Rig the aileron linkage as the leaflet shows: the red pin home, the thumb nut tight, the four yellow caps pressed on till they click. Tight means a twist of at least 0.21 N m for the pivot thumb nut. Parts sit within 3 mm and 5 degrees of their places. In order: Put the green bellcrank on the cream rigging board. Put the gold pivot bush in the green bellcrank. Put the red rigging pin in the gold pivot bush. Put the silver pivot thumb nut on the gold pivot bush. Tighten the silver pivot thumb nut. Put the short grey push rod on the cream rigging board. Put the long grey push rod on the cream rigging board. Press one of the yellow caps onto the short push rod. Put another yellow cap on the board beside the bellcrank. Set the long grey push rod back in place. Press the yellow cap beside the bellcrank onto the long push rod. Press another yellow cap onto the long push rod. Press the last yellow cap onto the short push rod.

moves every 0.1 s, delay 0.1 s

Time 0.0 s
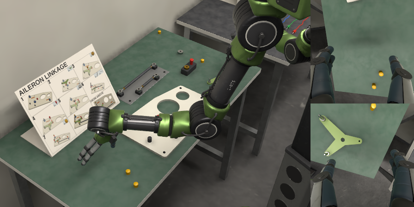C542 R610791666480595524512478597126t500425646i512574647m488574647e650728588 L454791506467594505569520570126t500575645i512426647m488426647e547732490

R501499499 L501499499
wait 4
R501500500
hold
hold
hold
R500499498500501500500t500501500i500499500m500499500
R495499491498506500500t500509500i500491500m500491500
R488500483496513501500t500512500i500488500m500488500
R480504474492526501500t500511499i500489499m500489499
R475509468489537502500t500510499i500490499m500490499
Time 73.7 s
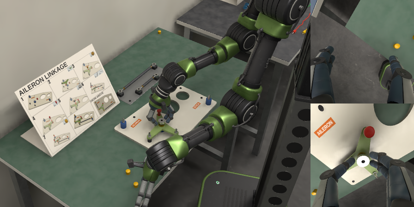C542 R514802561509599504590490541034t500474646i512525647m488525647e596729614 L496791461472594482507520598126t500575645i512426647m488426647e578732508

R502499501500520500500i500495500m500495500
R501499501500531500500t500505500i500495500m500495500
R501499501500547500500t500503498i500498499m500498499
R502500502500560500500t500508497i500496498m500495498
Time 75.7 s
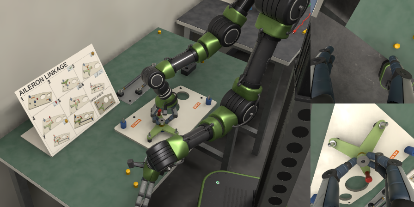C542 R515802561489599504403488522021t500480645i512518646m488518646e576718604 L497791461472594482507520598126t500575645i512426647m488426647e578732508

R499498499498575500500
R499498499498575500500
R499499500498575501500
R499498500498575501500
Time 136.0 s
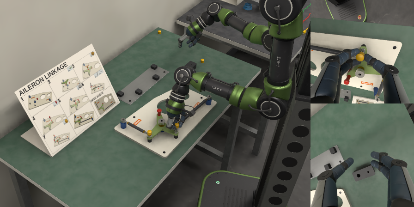C542 R545789687467591523582515555040t500471645i512528647m488528646e634734619 L529798550507599508442511420005t500511644i512485647m488492642e609734518

L502497498
L502494499
hold
hold
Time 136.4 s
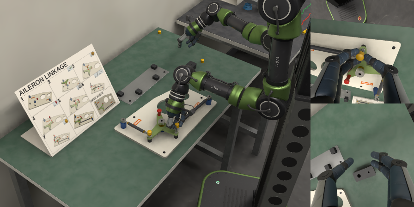C542 R544789687467592523582515555040t500471645i512528647m488528646e634734619 L529797550508599508442511420005t500511644i512485647m488491645e610734518

hold
L501499499
Li500510496m500506497
hold
L501502499
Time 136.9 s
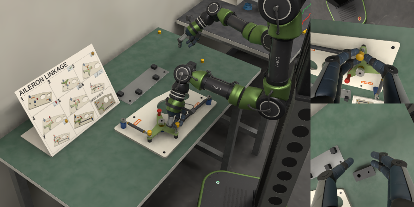C542 R545789687467591523582515555040t500471645i512528647m488528646e634734619 L529796550508599508442511420005t500511644i512485647m488492644e610734518

L500505497502499500500
L500508497
L500508497
L501508498
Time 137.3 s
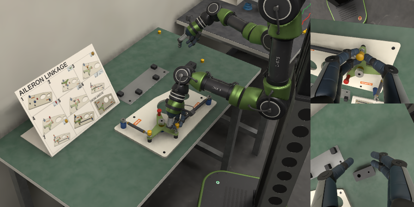C542 R545789687467591523582515555040t500471645i512528647m488528646e634734619 L529798550508599509442512419005t500511644i512485647m488492643e610734518

L501510498
L501513498500500499500
L501515498m500504501
L501517498
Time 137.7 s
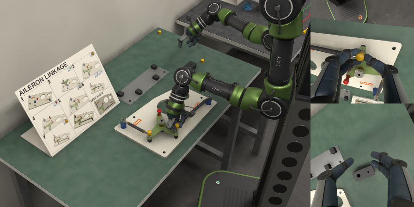C542 R545788687467591523582515555040t500471645i512528647m488528646e634734619 L529798550508599510442513420005t500511644i512485647m488492641e610734518

L501518498
L501518498
hold
hold
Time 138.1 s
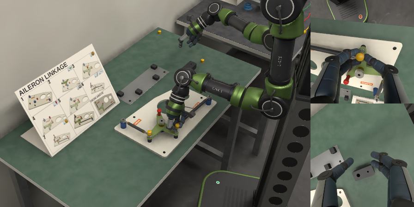C542 R546788687467591523582516555040t500471645i512528647m488528646e634734619 L529799550507599511442513420005t500511644i512485646m488491641e610734518

L501514498
L501510498
L501506498
L501502498
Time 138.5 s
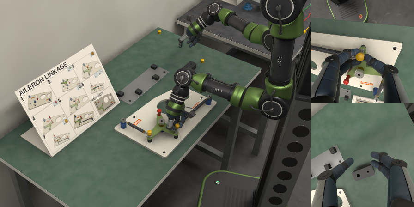C542 R545789687467591523582516555040t500471645i512528647m488528646e634734619 L529798550508599511442513420005t500511644i512485647m488491641e610734518

L501499498
L501497498
L501497499
L501498499
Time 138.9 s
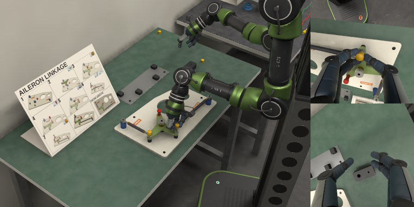C542 R545789687467592523582515555040t500471645i512528647m488528646e634734619 L529797549509599510442513419005t500510644i512484647m488492644e610734518

Li500511496m500506498
hold
hold
L500502500500500499500
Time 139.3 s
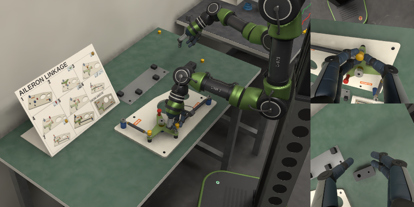C542 R545788687467591523582515555040t500471645i512528647m488528646e634734619 L529797549509599510442513419005t500510644i512484647m488493644e610734518

L500505500501500499500
L500507500
L501509499
L501511499
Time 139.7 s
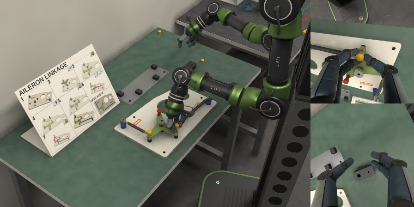C542 R545789687467591523582515555040t500471645i512528647m488528646e634734619 L529798550510599511442514420004t500510644i512484647m488493643e610734518

L500513499
L500515498m500502501
L500517498
L500518498
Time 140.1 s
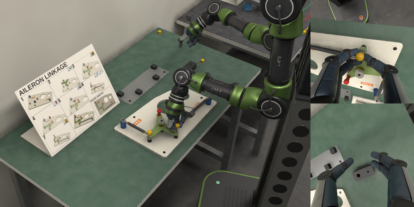C542 R545788687467591523582516555040t500471645i512528647m488528646e634734619 L529798550509599511442514420004t500510644i512484647m488493640e610734518

L500519498
hold
hold
hold
